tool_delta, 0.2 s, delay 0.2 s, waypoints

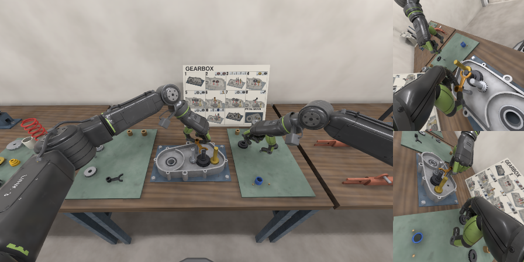R 219 445 382, 0 100 0, -77 0 64, 22, tips 16 21 106, 17 73 108, 6 44 74, -10 40 66, -22 39 60. L 3 460 423, -3 100 6, -98 -4 19, 5, tips 18 -32 107, 18 -59 107, 6 -45 62, -11 -43 56, -22 -41 51. Base. Head 0 43. Camera 543, 0 68 73, 100 0 0

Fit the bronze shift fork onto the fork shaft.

R500500500500500501501t500500501i501501500m500500500r500500500l500500500 L499500507499500500495t500496498i502506497m500501501r500500500l501501501 B500501500 E501500
